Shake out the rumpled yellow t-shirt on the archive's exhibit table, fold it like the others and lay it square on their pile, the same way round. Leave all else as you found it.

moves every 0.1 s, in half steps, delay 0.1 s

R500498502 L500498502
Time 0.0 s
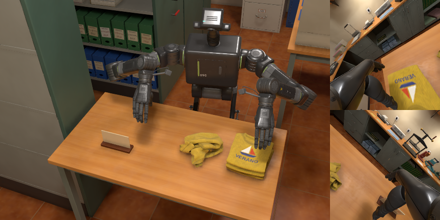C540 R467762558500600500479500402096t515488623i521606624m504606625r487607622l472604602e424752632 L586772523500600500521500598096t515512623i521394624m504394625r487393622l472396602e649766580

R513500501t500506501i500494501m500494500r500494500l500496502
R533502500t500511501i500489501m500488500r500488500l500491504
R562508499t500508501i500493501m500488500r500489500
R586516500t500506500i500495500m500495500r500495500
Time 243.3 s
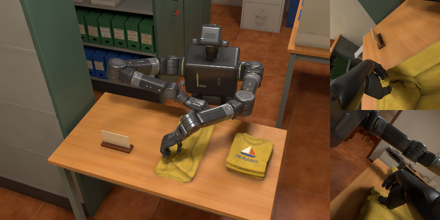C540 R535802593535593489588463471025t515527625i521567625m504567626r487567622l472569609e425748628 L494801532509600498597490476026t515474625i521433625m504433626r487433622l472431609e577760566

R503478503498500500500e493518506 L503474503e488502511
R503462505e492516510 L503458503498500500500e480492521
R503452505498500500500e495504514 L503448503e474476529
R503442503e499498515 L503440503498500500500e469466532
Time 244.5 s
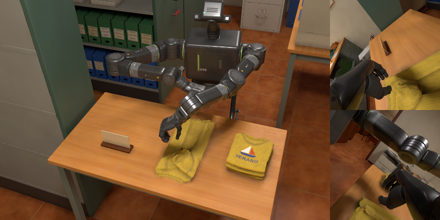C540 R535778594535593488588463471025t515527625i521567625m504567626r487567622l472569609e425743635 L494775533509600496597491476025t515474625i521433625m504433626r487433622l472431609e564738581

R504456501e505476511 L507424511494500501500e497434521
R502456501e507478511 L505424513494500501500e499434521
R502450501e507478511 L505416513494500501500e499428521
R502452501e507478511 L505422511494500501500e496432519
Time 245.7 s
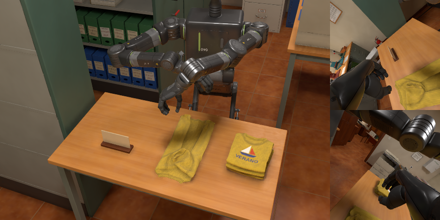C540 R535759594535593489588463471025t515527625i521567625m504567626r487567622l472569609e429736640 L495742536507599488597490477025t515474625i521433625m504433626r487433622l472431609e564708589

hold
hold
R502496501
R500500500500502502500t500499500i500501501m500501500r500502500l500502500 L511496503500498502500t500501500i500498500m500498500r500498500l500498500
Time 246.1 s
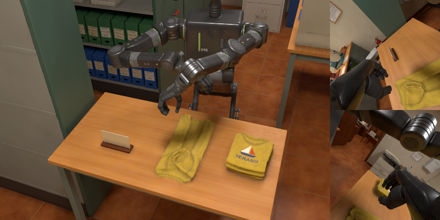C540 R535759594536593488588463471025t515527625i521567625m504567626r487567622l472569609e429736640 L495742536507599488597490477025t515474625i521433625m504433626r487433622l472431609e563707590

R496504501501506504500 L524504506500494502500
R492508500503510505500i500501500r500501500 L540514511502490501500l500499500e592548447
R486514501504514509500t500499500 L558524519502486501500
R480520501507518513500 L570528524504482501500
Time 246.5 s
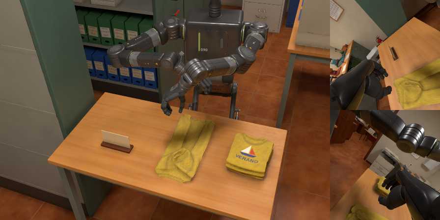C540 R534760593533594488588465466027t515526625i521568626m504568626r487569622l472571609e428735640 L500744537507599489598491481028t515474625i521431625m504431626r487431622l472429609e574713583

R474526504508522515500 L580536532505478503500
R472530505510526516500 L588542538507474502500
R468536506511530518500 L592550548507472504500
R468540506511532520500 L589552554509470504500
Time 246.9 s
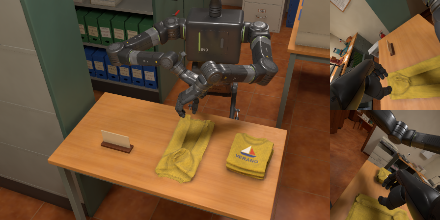C540 R528766594522597490584476451028t515525625i521568625m504568626r487569622l472571609e427734642 L515752543507600493600493497028t515474625i521431625m504431626r487431622l472429609e598725577

R469540508511532520500 L578554559509470504500
R469540508511532520500 L567554562509470502500
R469540508510532516500 L556556569507470502500
R468540512511534512500 L548556579503470503500
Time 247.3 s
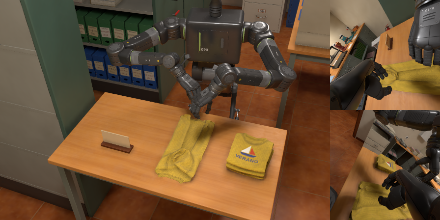C540 R520775595506600495572492431028t515525625i521568625m504568626r487569622l472571609e426735644 L531764557505600500598495520028t515474625i521431625m504431626r487431622l472429609e624738580

R467542516511536510500 L544556588501470504500
R468544520510538508500 L542556597499470502500
R471544524510536508500 L540558597499470502500e553534530
R473546525510536508500 L536562598499470504500
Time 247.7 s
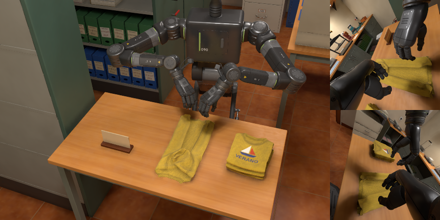C540 R514783598501600500555500417028t515525625i521568625m504568626r487569622l472571609e426738646 L538774572503600500593498537028t515474625i521431625m504431626r487431622l472429609e634744584

R478550526510536508500 L532568591499472504500
R486554526508534506500 L526574582501474504500
R493556529505530505500e509534502 L518578568500478502500
R498558535502524501500e509536510 L511584555500484500500
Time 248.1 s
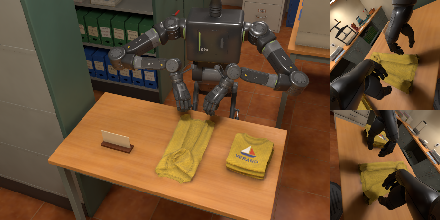C540 R510793603497600507534507406028t515525625i521568625m504568626r487569622l472571609e427743647 L544788589500600500585501553028t515474625i521431625m504431626r487431622l472429609e641753591

R503554536500518500500e506536515 L506580542500490500500
R503544530498512500500 L503566528500494500500
R503528520498508500500 L502544516500496500500
R502514510 L502522508
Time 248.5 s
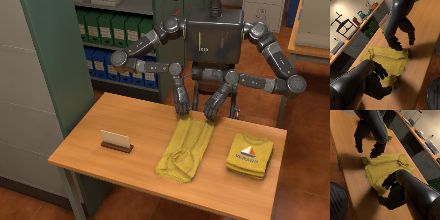C540 R510803609498600507523507403028t515525625i521568625m504568626r487569622l472571609e428750650 L545802596499600500581501559028t515474625i521431625m504431626r487431622l472429609e643764598

hold
hold
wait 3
R500498500 L500500498
L499500496
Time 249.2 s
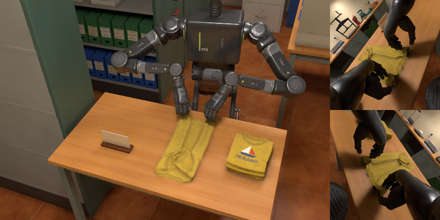C540 R510804610498600507522507403028t515525625i521568625m504568626r487569622l472571609e428752650 L545804597500600500580501560028t515474625i521431625m504431626r487431622l472429609e643765599

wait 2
R500498500
hold
R500502500498500499500 L500502502
R500510502494500499500 L500510502497500503500
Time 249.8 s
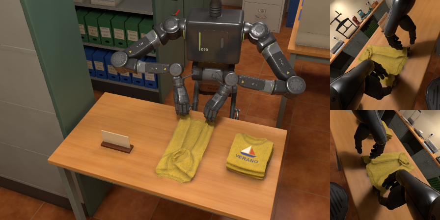C540 R510804610498600507522507403028t515525625i521568625m504568626r487569622l472571609e428752651 L545804596500600500580501560028t515474625i521431625m504431626r487431622l472429609e643765599

R500516502491500498500 L499518502495500505500
R501518504489500498500 L499522502496500507500
R501520504487500497500 L500522502496500507500
R500520502487500497500 L500520502494500508500
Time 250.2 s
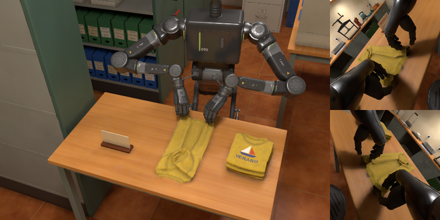C540 R510807610499600502522502402028t515525625i521568625m504568626r487569622l472571609e428754653 L544807596497600497580504559028t515474625i521431625m504431626r487431622l472429609e644767601

R500516502489500498500 L500516502496500507500
L500510502
hold
R502500500
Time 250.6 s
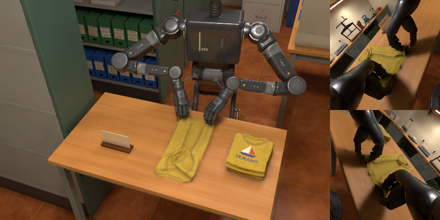C540 R510810610500600495522495403028t515525625i521568625m504568626r487569622l472571609e428756657 L544811597493600495580509559028t515474625i521431625m504431626r487431622l472429609e646769604

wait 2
R500500500 L500500500
R500502500 L500504500
R500506500 L500506500
R500506500 L500506500
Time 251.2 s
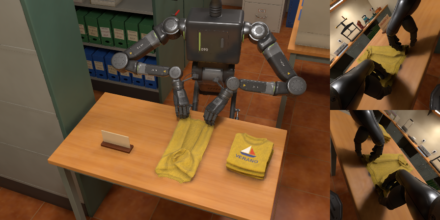C540 R510811610500600495522495403028t515525625i521568625m504568626r487569622l472571609e428756657 L544811597493600495580509559028t515474625i521431625m504431626r487431622l472429609e646769604

R500506500498500499500 L500504500
R500504500 L500506500
R500506500 L500506500
R500506500 L500506500
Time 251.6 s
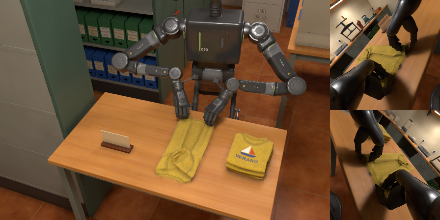C540 R510812610501600494522494403028t515525625i521568625m504568626r487569622l472571609e428757658 L544813597493600495580509559028t515474625i521431625m504431626r487431622l472429609e646770605

R502506500 L502506500
R502506500 L502506500
R502506500 L502506500
R500506500 L500506500
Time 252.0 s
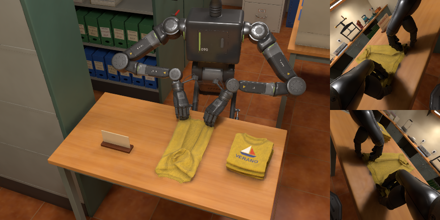C540 R510813610501600494522494403028t515525625i521568625m504568626r487569622l472571609e428757658 L544814597492600495580509559028t515474625i521431625m504431626r487431622l472429609e646770605

R500498500 L500498500
R500498500
Li500501500m500501499
Rm499501500
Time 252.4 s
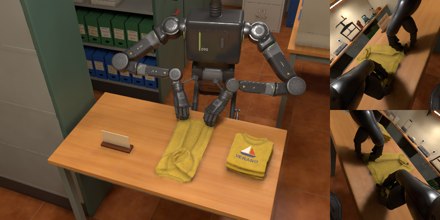C540 R510813610501600494522493403028t515525625i521568625m504568625r487569622l472571609e428757658 L544813597493600495580509559028t515474625i521431625m504431626r487431622l472429609e646770605

L502500500
hold
Ri501501501 Lm500500501
hold
L500502498
R500502500i500501500m501500500 Lm500499500
R500504500 L500504500
R500504500500500500500
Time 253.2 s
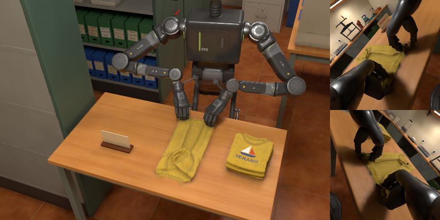C540 R510813610501600493522493403028t515525625i521569626m504569625r487569622l472571609e428757658 L544814597492600495580509559028t515475625i521432625m504432625r487431622l472429609e646770605

hold
Li500499500
hold
Ri500500499
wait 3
R501502498t500506500i500497501m500495500r500495500l500495500 L500504498t500495500i500504500m500505500r500505500l500505500
L499504496
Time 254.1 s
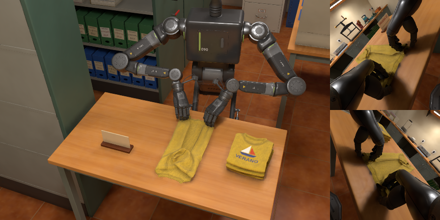C540 R510814610501600493522493403027t515526625i521568625m504568625r487568622l472570609e428758659 L544814597493600495580509559027t515474625i521432625m504432625r487432622l472430609e646770605

R501502496t500506500i500497501m500495500r500495500l500495500 L497504497t500494500i500504500m500505500r500505500l500505500
R501502494t500505500i500495500m500495500r500495500l500495500 L497502495t500494500i500505500m500505500r500506500l500505500
R501504494t500505500i500494500m500495500r500495500l500495500 L495502495t500494500m500505500l500505500
R501504494t500505500i500494500m500495500r500495500l500495500 Lt500494500i500505500m500505500r500506500l500505500
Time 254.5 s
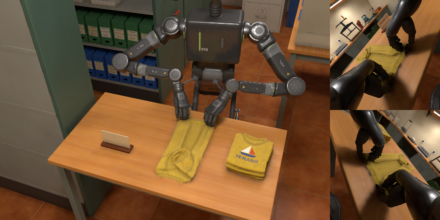C540 R510813609501600493522493403015t515533625i521564626m504563625r487562622l472564609e428758658 L543814596493600495580509559016t515469625i521437625m504437625r487439622l472436609e646770605

R501504496t500505500i500494500m500495500r500494500l500495500 L497504497t500494500i500505500m500505500r500506500l500506500
R501504496t500505500i500493500m500495500r500494500l500495500 L497504497t500494500i500504500m500505500r500506500l500506500
Rt500506500i500493500m500495500r500494500l500495500 L497504497t500494500i500505500m500506500r500506500l501506500
R499504496t500506499i500493499m500494499r500494500l500495500 L497504497t500493500i500505500m500506500r500506500l501506500
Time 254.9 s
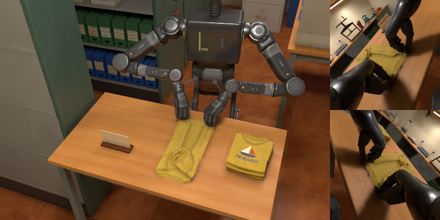C540 R511813608501600493522493403004t515538625i521557626m504557626r487555622l472558609e428758657 L542814595492600494580510559005t515462625i521442625m504443626r487446622l472443609e645771605

Rt500507500i500492499m500494500r500494500l500495500 L498504499t500492499i500505500m500506499r500506500l500506500
R500504498t500507499m500494499r500495500l501495500 Lt500492499i500506500m500506499l500505500
Rt500503499i500497499m500494500l501495500 Lt500494499i500507499m500507499
R500506500t500505498i499495498m500498499 Lt500497498i500508498
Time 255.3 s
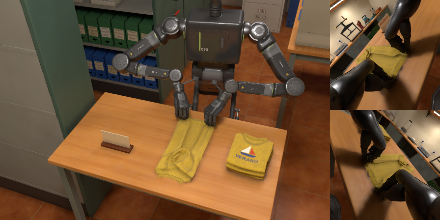C540 R511813608501600493522493403000t516539626i522554627m504552626r487548622l472551609e429758657 L542813595492600494580510559000t515460626i521446627m504448626r487452622l472451610e644771604

Rt501524492i498487495m500495497 Lt501485495m501503498
Rt504541482i498479491m501491494 Lt503467487i498516493m501507496
R499504502t507552470i497472486m501487493 L502504501t506452475i497524488m501511493
R498504500i498471485 Lt507449470i497527486m501513493
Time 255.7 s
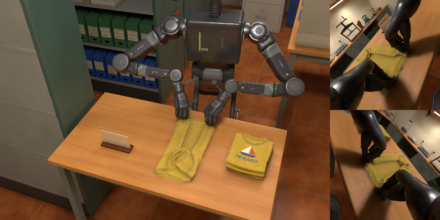C540 R511813608501600493522493403000t514543626i520554627m504552626r487547622l473549609e429758657 L542813595492600494580510559000t514458626i521447626m504449626r487452622l472451609e644771604

Rm501486492
Lt508458473
Lt508462475
L500504500
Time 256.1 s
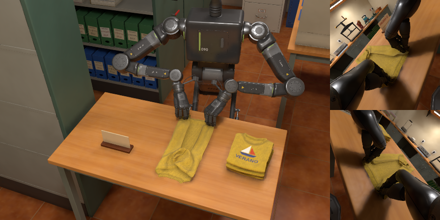C540 R511813608501600493522493403000t516546625i523554627m508553626r487547622l473549609e429758657 L542813595492600494580510559000t514446622i522447626m503448626r487452622l472451609e644771604

Lt508464475m502514492
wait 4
Lt509466476
hold
hold
R500498500502500501500 L502498500501500498500
R500492498504500501500 L501492498503500495500
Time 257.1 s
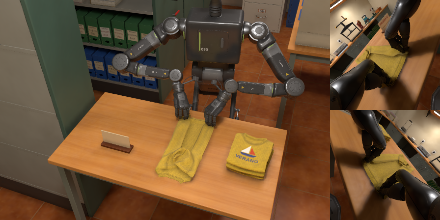C540 R511813608501600493522493403000t516546625i523554627m508553626r487547622l473549609e429758657 L542813595493600495580509559000t513443621i522449626m502448626r487452622l472451609e644771604

R501482494506500501500 L499480496506500490500
R500472492509500502500 L496470493508498490500
R500466492511500502500 L496464491508498490500
R500464492511500502500 L496462493508500490500
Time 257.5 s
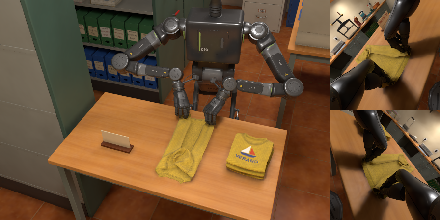C540 R510809607500600499522499402000t517547625i523554627m508553626r487547622l473549609e429755653 L541809594499600499580502560000t513443621i522449626m502448626r487452622l472451609e640768600

R500462490511500502500 L496462491508500490500
R499462488509500502500 L495462489506500492500
R497464488509500502500 L495466487504500493500
R497466488509500502500 L497468488504500493500
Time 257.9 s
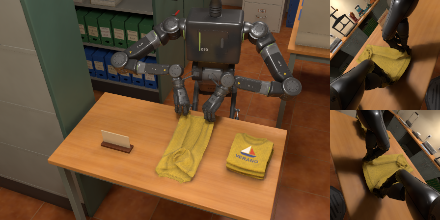C540 R510803605499600504522504403000t517547625i523555627m508553626r487547622l473549609e429752650 L541803592504600503580495560000t513443621i522449626m502448626r487452622l472451609e637765596

R498474490 L496474491505500495500
R498480490504500501500 L498480492503500497500
L499488496501500498500
hold
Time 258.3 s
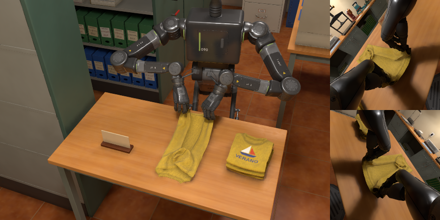C540 R509798603498600509522509403000t517547625i523555627m508553626r487547622l473549609e429749647 L540798590507600505580491560000t513443621i522449626m502448626r487452622l472451609e634762592

hold
hold
hold
hold
L500500502
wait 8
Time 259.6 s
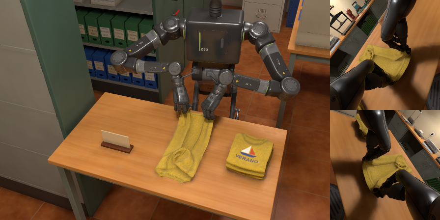C540 R509798603498600509522509403000t517547624i523555627m508554626r487547622l473549609e429749647 L540798591508600505580491560000t513443621i522449626m502448626r487452622l472451609e633762592

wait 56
R500496500
R499488496 L499488496
R495476489e498478490 L497476488
R492460477502500501500 L492460477
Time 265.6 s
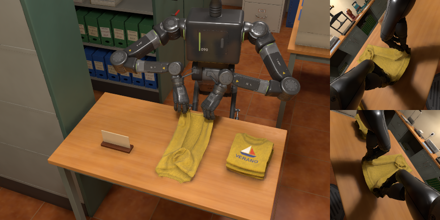C540 R509797603498600509522509403000t517547624i523554627m508554626r487547622l473549609e429747646 L540797590508600505580491560000t513443621i522449626m502448626r487452622l472451609e633761591

R488450466 L488452468501500498500e482466476
R485444456 L483444457
R482448453502500500500 L482446451
R481450447 L481450447
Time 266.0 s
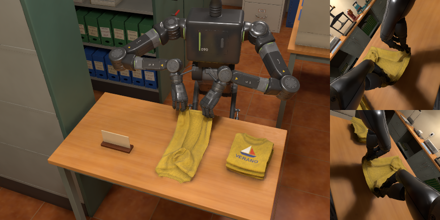C540 R507789597498599510522510403000t517547624i523554627m508554626r487547622l473549609e428742644 L538789584509599506579490560000t513443621i522449626m502448626r487452622l472451609e630756588

R480452441 L480454443
R479458437 L479458439
R478466435 L478466435
R478474433 L477472431
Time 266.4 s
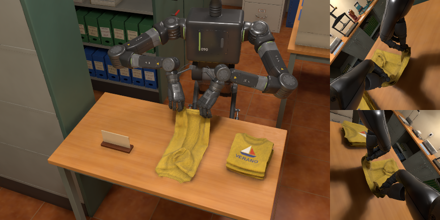C540 R502779584498599511522511403000t517547624i523554627m508554626r487547622l473549609e429736640 L533780572509599506579489560000t513443621i522449626m502448626r487452622l472451609e624750583

R476478434498500500500 L475480432
R475484432 L475484432499500502500
R475486430496500499500 L477486431
R477490429 L477490431497500503500
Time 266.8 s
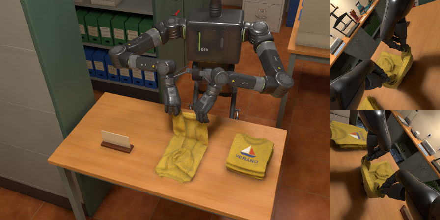C540 R498776572498599511522511403000t517547624i523554627m508554626r487547622l473549609e430735637 L529776559509599506580489560000t513443621i522449626m502448626r487452622l472451609e619747581

R475494430496500499500e513494478 L477494429
R475500432496500501500e513494478 L477500429497500503500e465486492
R475506432496500501500 L477506429e466488494
R475510430494500499500 L477512429497500505500e464490496
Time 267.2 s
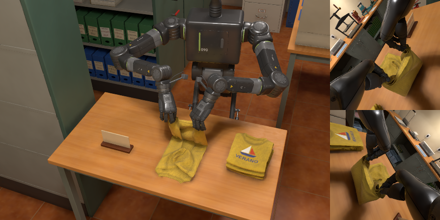C540 R493775558498600509522509403000t517547624i523554627m508554626r487547622l473549609e433734633 L524776546507600505580491560000t513443621i522449626m502448626r487452622l472451609e613745580

R475516432 L478516433497500505500
R476520434494500499500 L478518433495500505500
R479522437 L478520435
R479526439494500499500 L479526437495498505500
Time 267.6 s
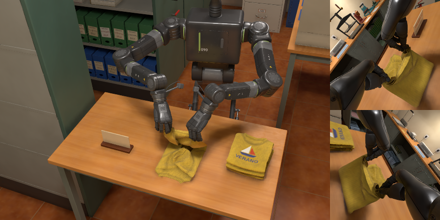C540 R487779542499600506522506403000t517547624i523554627m508554626r487547622l473549609e438736627 L518779530505600504580494560000t513443621i522449626m502448626r487452622l472451609e602743579

R480530441494500499500 L480532441495498505500
R480536445494500499500 L482536445495500505500
R483536448494500499500 L483536448
R486532460494502499500 L488530460495500503500
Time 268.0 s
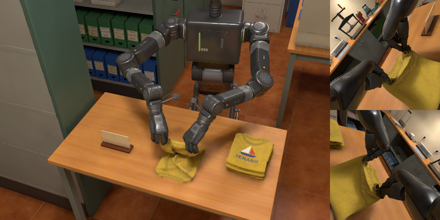C540 R483785532500600503523503403000t517547624i523554627m508554626r487547622l473549609e442739624 L514785519502600502580497560000t513443621i522449626m502448626r487452622l472451609e595743580

R490522474 L491522473
R495510489 L497512488
hold
R502498501498500500500
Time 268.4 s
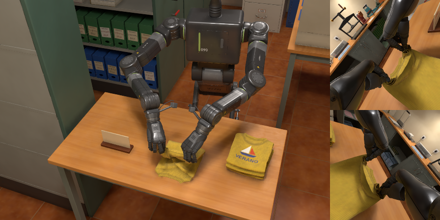C540 R481790526500600501522501402000t517547624i523554627m508554626r487547622l473549609e446741622 L512790513501600500580499560000t513443621i522449626m502448626r487452622l472451609e587743581

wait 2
L502498501
hold
R503496503
hold
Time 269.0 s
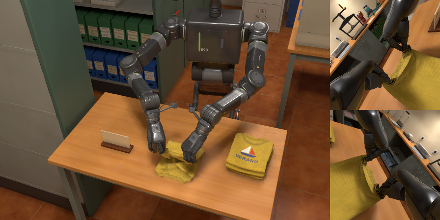C540 R481790525500600500522500402000t517547624i523554627m508554626r487547622l473549609e446741622 L512791513501600500580499560000t513443621i522449626m502448626r487452622l472451609e587743581

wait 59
R502496501 L502496501
L502494501
R502494501e497500497 Le503504495
Re495506495 Le506512492
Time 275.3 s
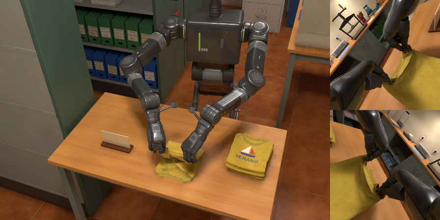C540 R481790526500600500522500402000t517547624i523554627m508554626r487547622l473549609e445741622 L512790513501600500580499560000t513443621i522449626m502448626r487452622l472451609e587743581

R503496503e492514494 L505498503e510520489
Re494520493 Le509522487
Re492524494 L503494503e509524486
R502494501e492526492 Le508528484
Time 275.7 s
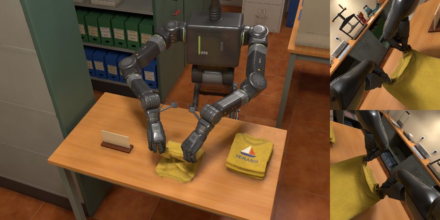C540 R481790526500600500522500402000t517547624i523554627m508554626r487547622l473549609e444743621 L512790513501600500580499560000t513443621i522449626m502448626r487452622l472451609e589746579

Re491528490 Le508530484
Re491528490 Le508530482
R502496501e489530490 Le508530482
Re491530488 Le505530480
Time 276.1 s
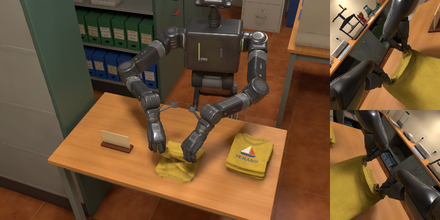C540 R481790526500600500522500402000t517547624i523554627m508554626r487547622l473549609e441750619 L512790513501600500580499560000t513443621i522449626m502448626r487452622l472451609e592753575

Re491530488 Le505532480
R502496501e491528488 Le504528483
Re493526489 L502498501e502524483
R502498501e495522489 Le501520487
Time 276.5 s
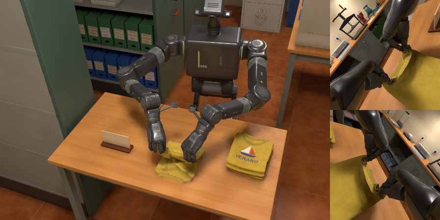C540 R481790526500600500522500402000t517547624i523554627m508554626r487547622l473549609e439756617 L512790513501600500580499560000t513443621i522449626m502448626r487452622l472451609e594759571

Re498518490 Le500518490
R503500503 L502500501
Re501508496 Le497508497
hold
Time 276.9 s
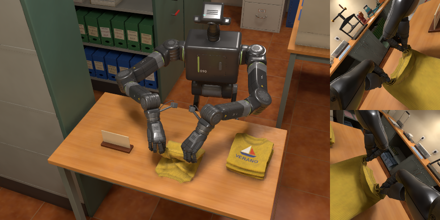C540 R481790526500600500522500402000t517547624i523554627m508554626r487547622l473549609e438758616 L512790513501600500580499560000t513443621i522449626m502448626r487452622l472451609e594761570

L501500504
hold
hold
hold
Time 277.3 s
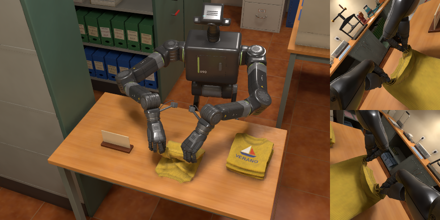C540 R481790526500600500522500402000t517547624i523554627m508554626r487547622l473549609e438758616 L512790513501600500580499560000t513443621i522449626m502448626r487452622l472451609e594762570

hold
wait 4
R501504498 L502504500
R499510494 L501510496500500502500
R497522488 L498520490
